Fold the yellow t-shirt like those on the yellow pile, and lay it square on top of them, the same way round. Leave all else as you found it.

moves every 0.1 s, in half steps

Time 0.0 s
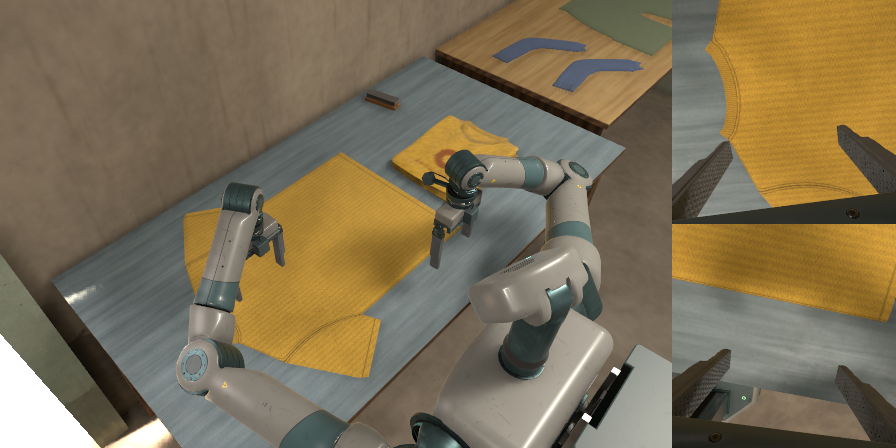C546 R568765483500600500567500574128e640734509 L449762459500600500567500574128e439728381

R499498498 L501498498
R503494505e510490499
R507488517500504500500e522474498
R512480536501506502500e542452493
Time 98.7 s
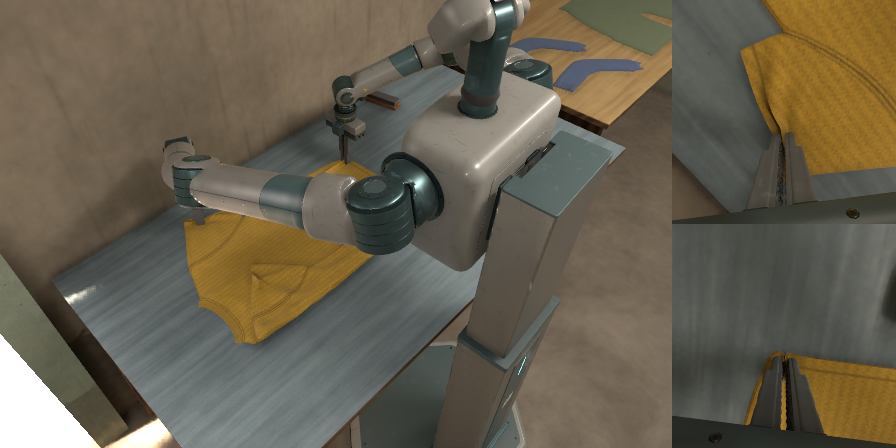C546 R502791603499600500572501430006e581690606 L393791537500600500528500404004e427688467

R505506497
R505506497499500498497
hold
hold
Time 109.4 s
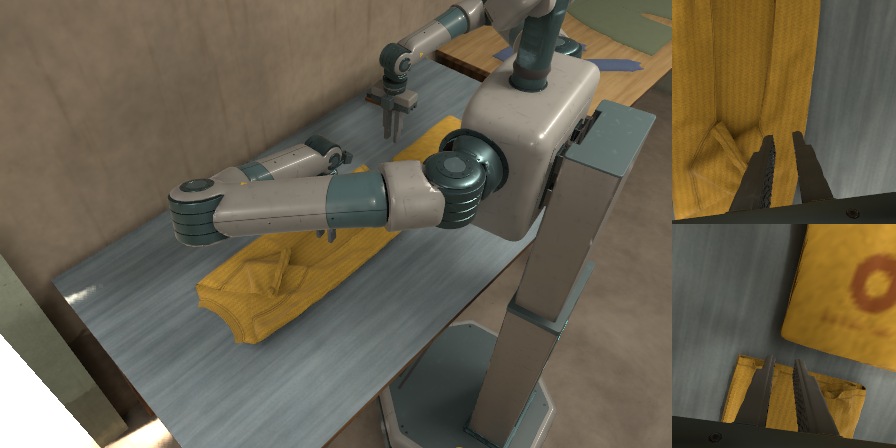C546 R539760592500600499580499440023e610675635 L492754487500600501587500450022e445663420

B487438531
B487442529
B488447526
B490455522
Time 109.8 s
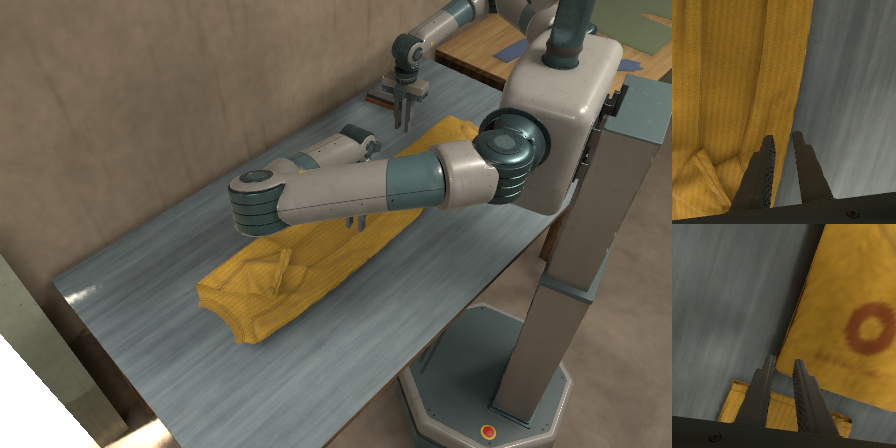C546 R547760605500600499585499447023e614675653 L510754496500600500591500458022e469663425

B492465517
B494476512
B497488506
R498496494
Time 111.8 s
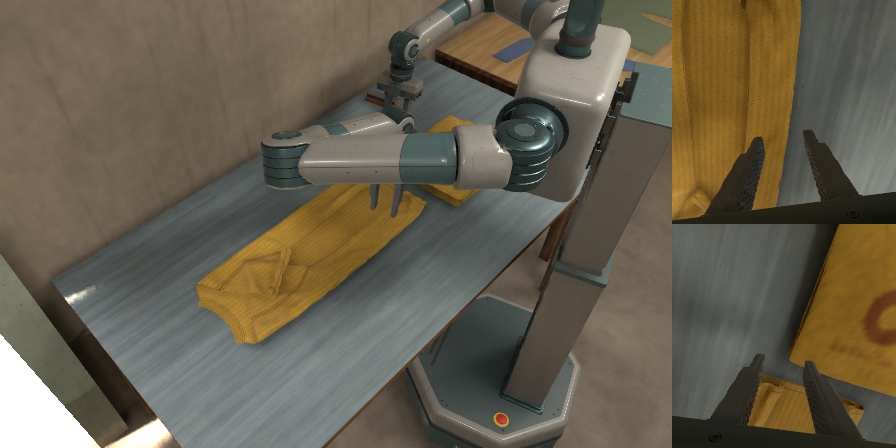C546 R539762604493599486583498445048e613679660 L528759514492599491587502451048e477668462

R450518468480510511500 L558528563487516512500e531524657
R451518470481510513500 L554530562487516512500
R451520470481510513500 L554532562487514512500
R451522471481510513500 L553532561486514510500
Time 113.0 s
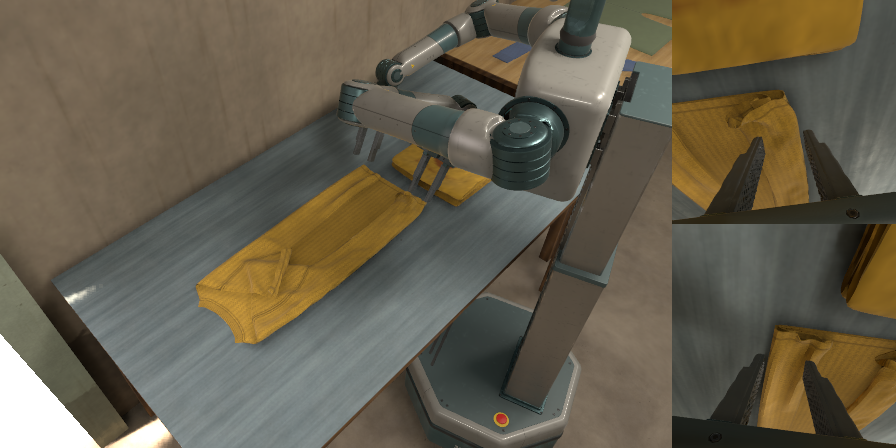C546 R515778590468585457574494433048e610697654 L556778546460586468570505429048e514685530

R493540489492502508500 L510544508490506511500
R496532491 L505538503494502508500
R498520494 L500526500
L502512499
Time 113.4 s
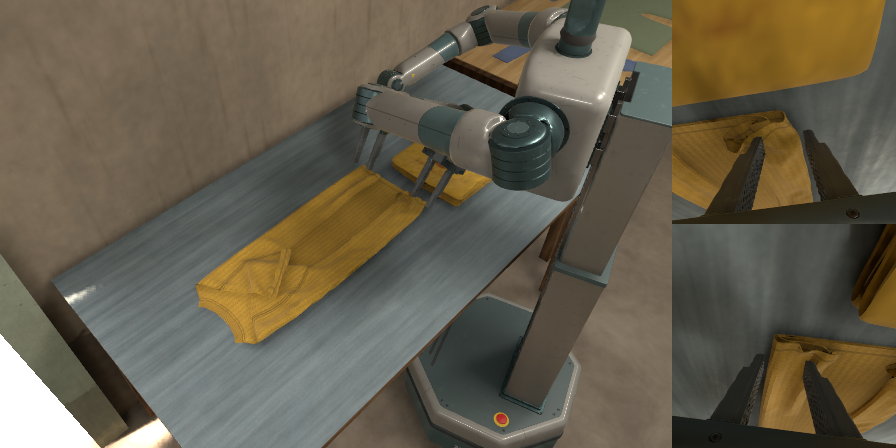C546 R514785589465582454574494433048e611702653 L557785547455582464568505427048e522691535

R501500498501500502500
hold
hold
R501502498 L499502498
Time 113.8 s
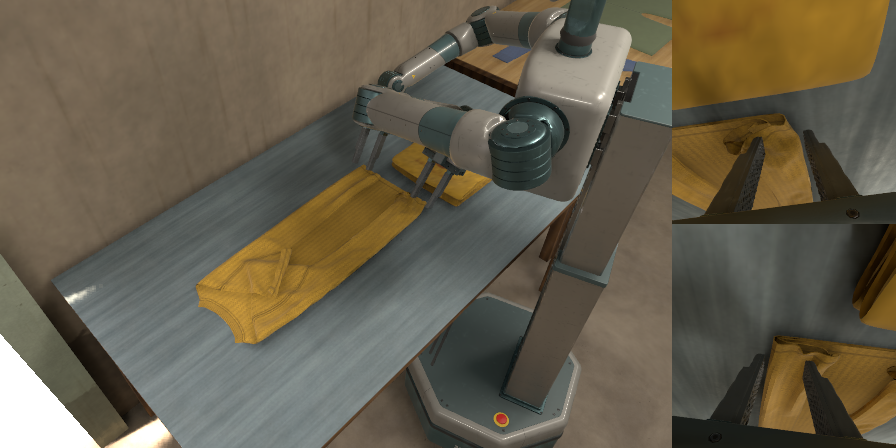C546 R514785589464582454574494433048e611702653 L557785547455582464568505427048e522691535

R501508496 L498506499e496514493
R501512496 L496510501e495526487
R501512496 L496512501502500499500e494530485
R501512498 L496512501e497524488
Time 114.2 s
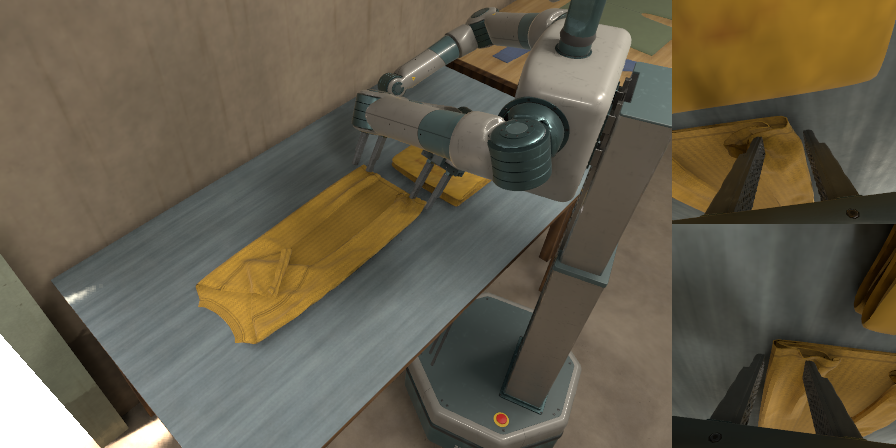C546 R514787589464581454574494433048e611704652 L556787548455582464568505427048e521695533

R503512497 L496510501
L498506499
hold
L501500498
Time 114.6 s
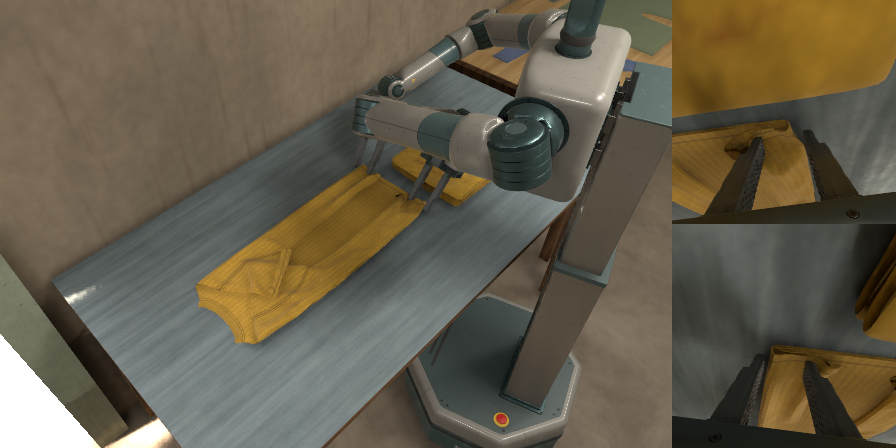C546 R514789589464581454574494433048e611705652 L556789548455582465568506427048e521696532

L501500498
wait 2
R499500496 L501500498
R501502496 L501502498
R501506496
R501506498 L499502498
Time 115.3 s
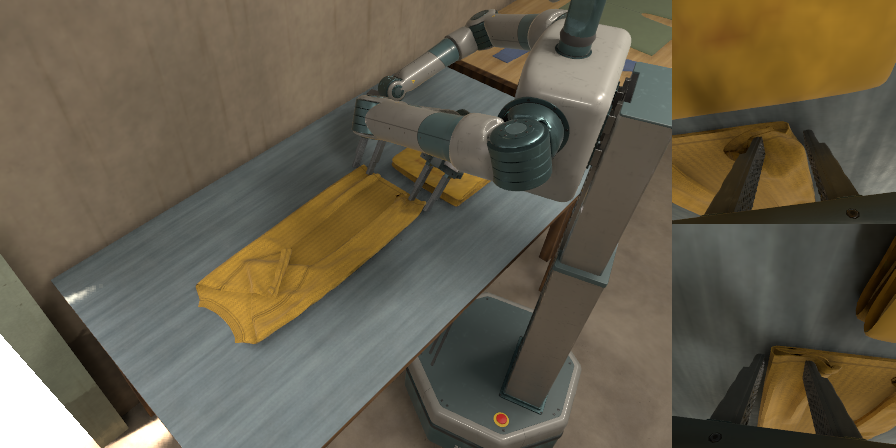C546 R514789588464582454574494433048e611705652 L556789548455582465568506427048e521697532

R501506498 L499502498
R501504498 L499504498
R501504498
hold
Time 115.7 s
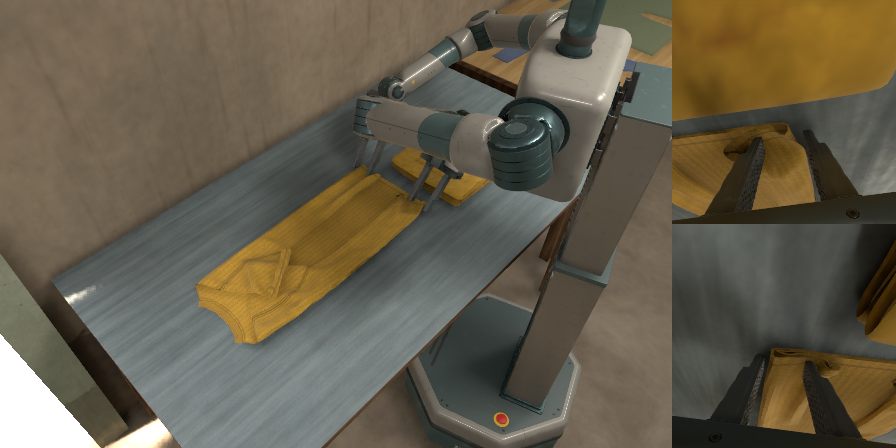C546 R514790588464581454574494433047e611705652 L556790548455582465568506427048e521697532

hold
R501504498
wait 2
R503504497502500499494 L499502498500500500494
R505504495 L496502501
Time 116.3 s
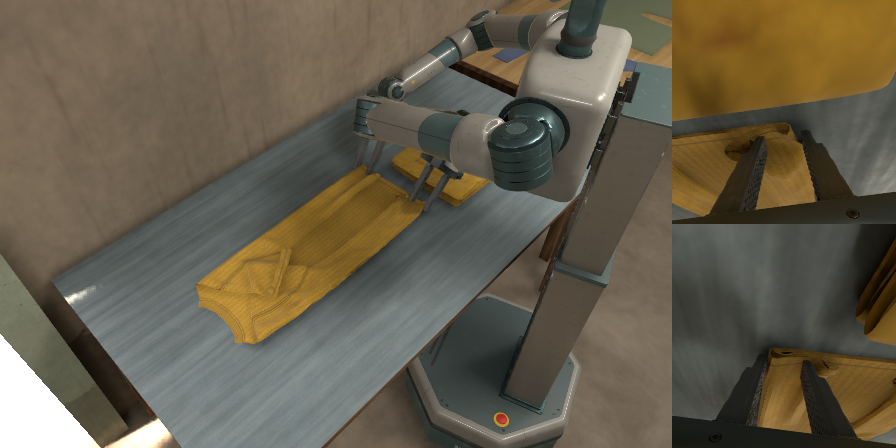C546 R515790588465581454574494433042e611705652 L556790548455582465568506427042e521697532

R506504492502500499494 L495502503500500500494
R508504492 L493500504
R510504489500500500494 L493502504499500498494
R512504489 L491502506
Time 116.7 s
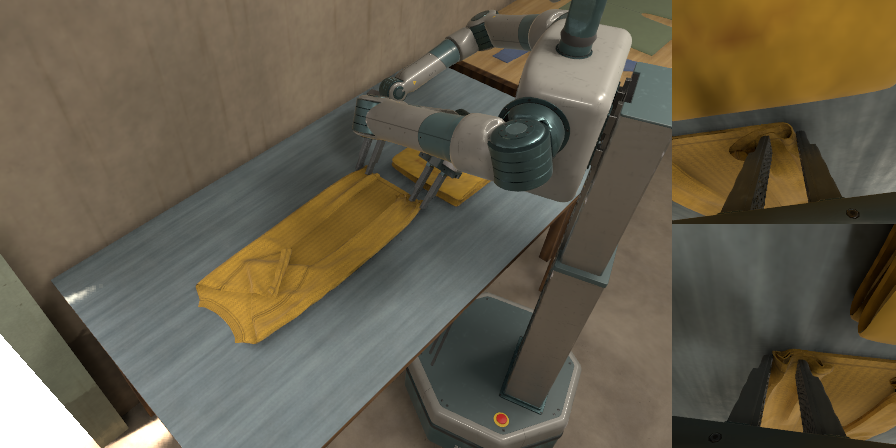C546 R515790587465581454574494433030e611705652 L555789549455582465568506427030e521697532

R510504489502500499494 L491502506499500498494
R510504489 L491502504
R508504492502500499494 L493502504500500500494
R508504492
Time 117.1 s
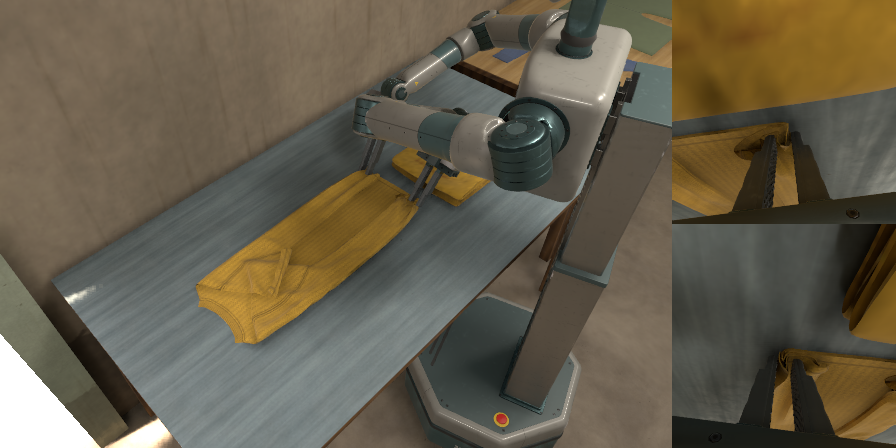C546 R517790586464582454574494433018e612705652 L553789551455582465568506427018e521696532

R507504494500500500494 L496500501500500500494
L498502499
R503504497500500500496 L499502498502500499496
hold
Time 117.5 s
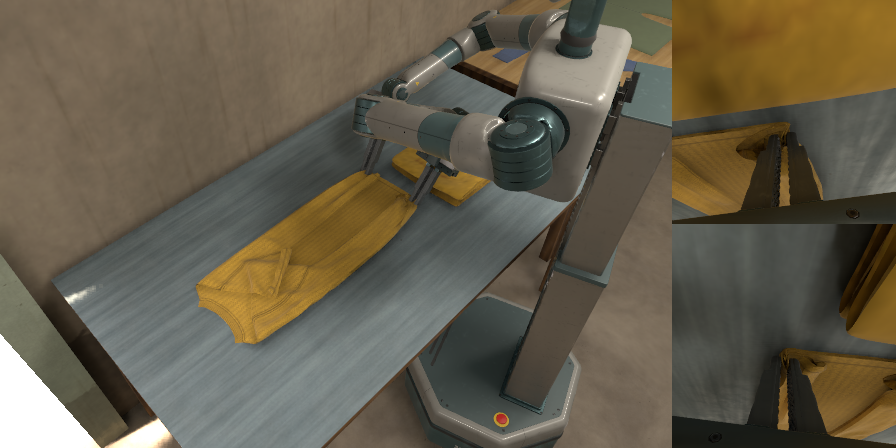C546 R517790586464581454574494433009e613706652 L553789551455582465568506427009e521696532

R503504497502500499497 L499502496500500500497
hold
L501502496499500498497
hold
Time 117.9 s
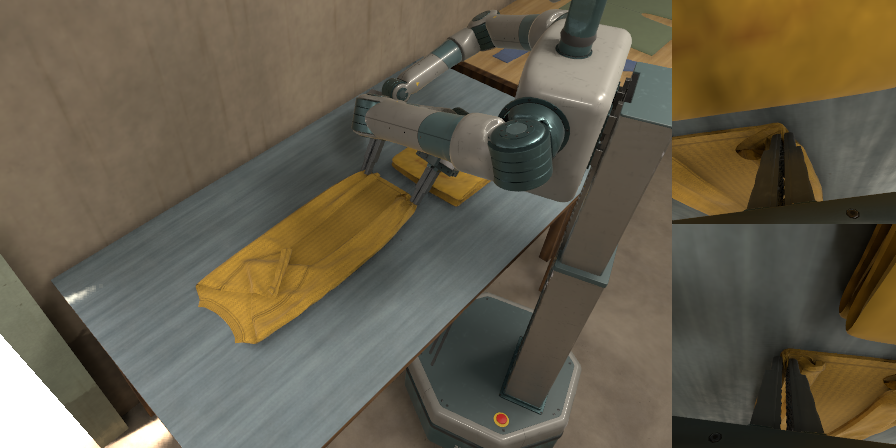C546 R517790586464581454574495433006e613706652 L553789551455582465568506427003e521696532

R503504497499500498497
L499502498
hold
R503504497502498499504 L499502498500500500504
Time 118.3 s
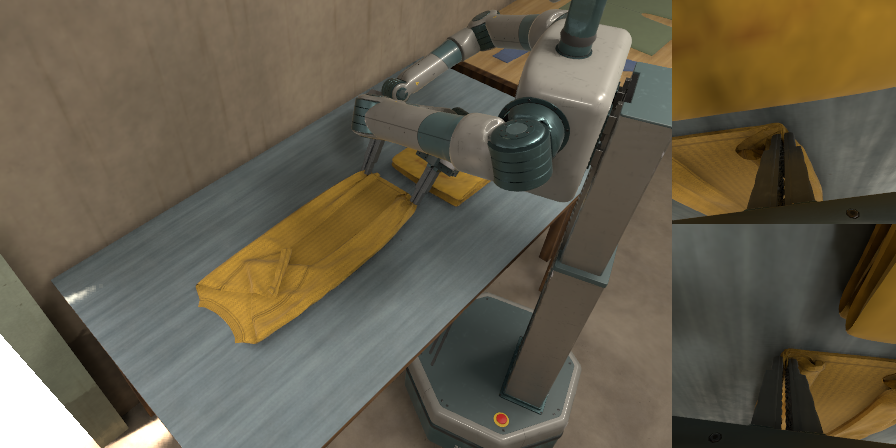C546 R517790586464581454573494432005e613706652 L553789551455582465568506427003e521696532

hold
hold
R501498496503500497500 L499494496502500499500
R498492494505500497500 L496488493503500497500
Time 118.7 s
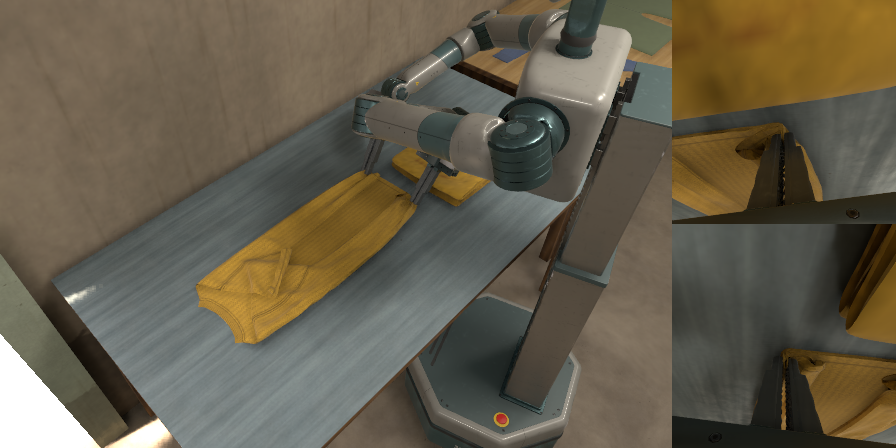C546 R517789586465582454574494433005e612705652 L553789551455582465568506427003e521696532

R496482491507500494500 L494478491507500494500
R491472488508500492500 L491470488508500492500
R488464485512500491500 L488464485510500491500
R487460481513500488500 L485462481512500489500
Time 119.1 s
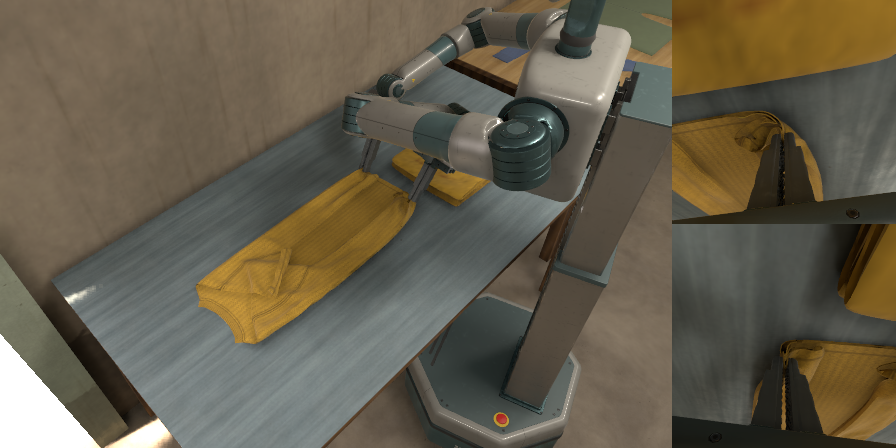C546 R515785584469586459573494432005e608703652 L551784549459586470568507427003e515692528

R484460479513500488500 L482460480512500489500
R482460478513500488500 L482460478512500489500
R482464480512500489500 L481466476510500489500
R482468480510500489500 L481472476510500489500
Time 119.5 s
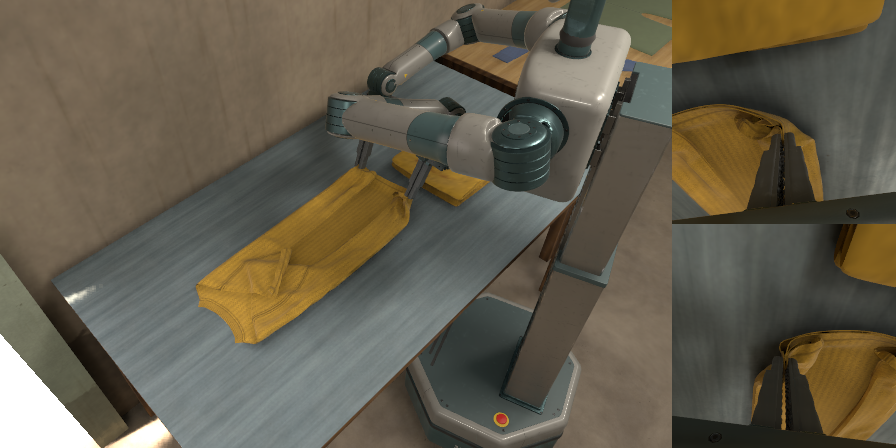C546 R512779581475591466573494432005e599699650 L548778546465591476569507428003e505687521

R485476481508500492500 L484478479506500492500
R488482485507500494500 L488484485505500495500
R493490489 L496490491
R497494495 L498494494
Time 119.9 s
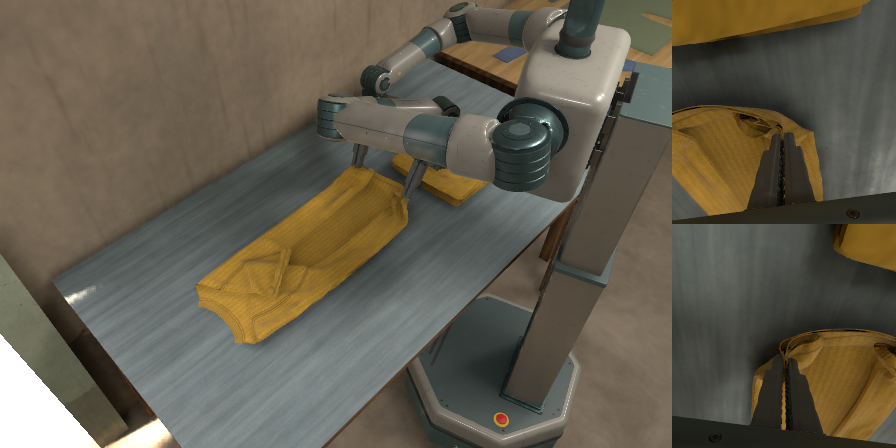C546 R510776578479593469573494432005e593696648 L546775544468592478569507428003e500684516

hold
hold
hold
hold
L499500498502500499500
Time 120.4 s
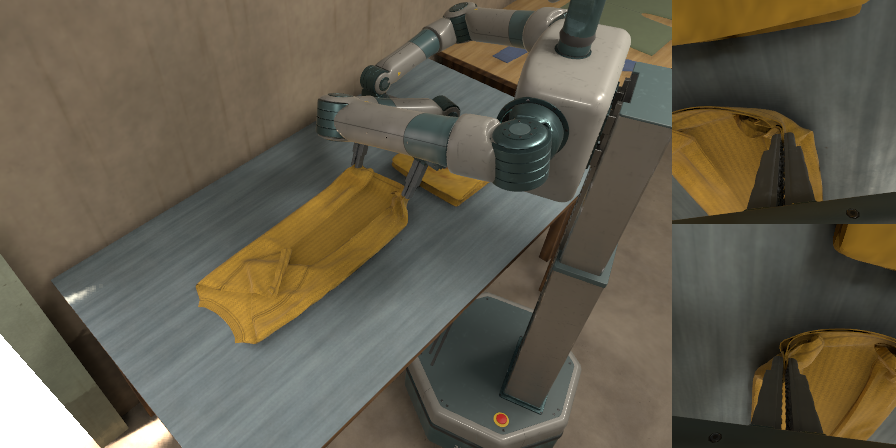C546 R510776578479592469573494432005e592696647 L546775543468592478569507428003e500684515

R501500496 L499500496
hold
hold
hold
R493490496501500498500 L499492490501500498500
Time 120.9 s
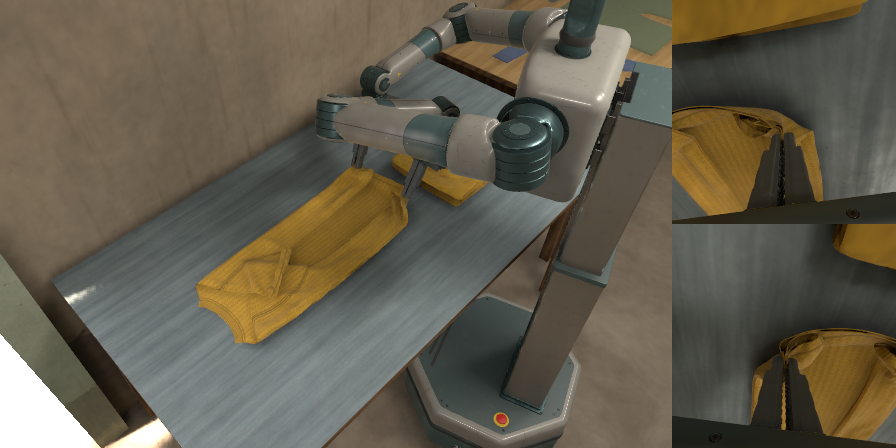C546 R510776578479592469573494432005e592697647 L545775543469593479569507428003e500684515

R484482494503500497500 L497482482
R472470489507500494500 L493470473505500495500
R465462484509500494500 L488462464506498492500
R458452480510500491500 L483456457508498492500
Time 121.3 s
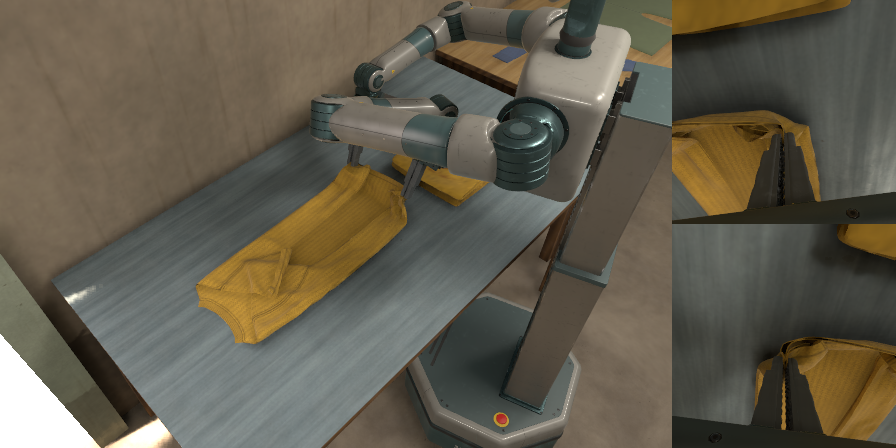C546 R506772577481594471573494432005e586694645 L544771540471594481569507428003e496681510

R453448477510500491500 L482452453508500490500
R456448472508500492500 L480452454508500492500
R462452473509500494500e437462463 L479456458506500492500
R469460477507500494500 L481462466505500495500
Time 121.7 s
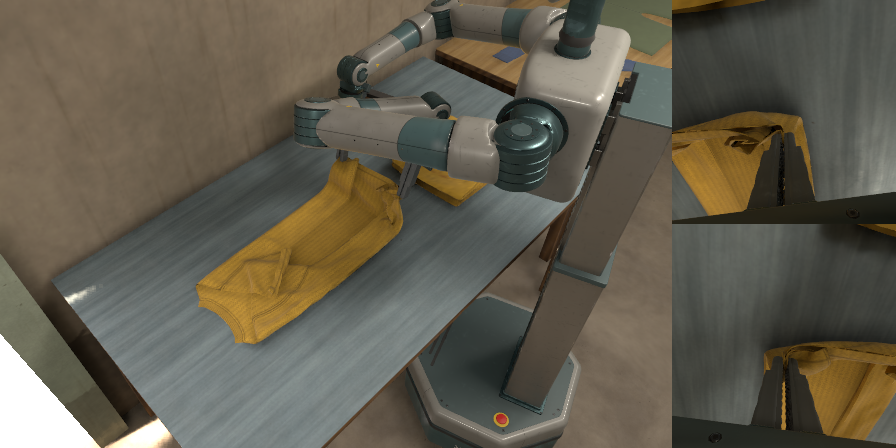C546 R498764573486596476572493431005e575688639 L540763532476596486570507429003e488675498

R476468481505500497500 L485472475503500495500
R487482489 L493484483
L498492492
hold
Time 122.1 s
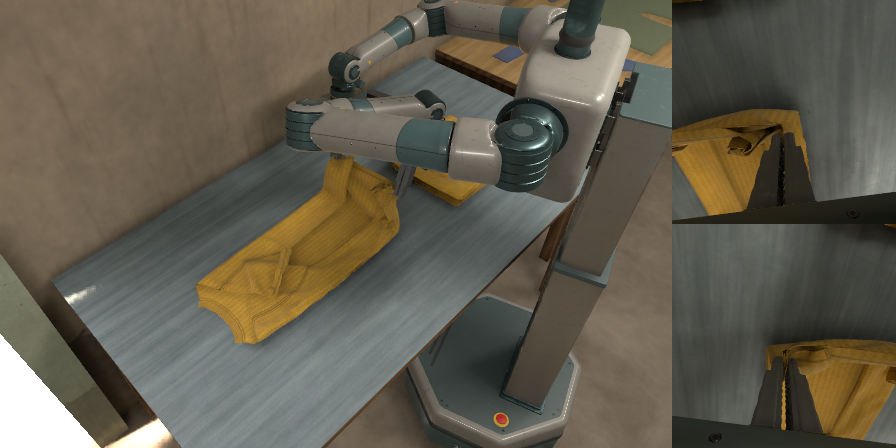C546 R495760571488597478572493431005e570684636 L538760529479597487570506429003e485672493

hold
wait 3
L502498499
R502498499
hold
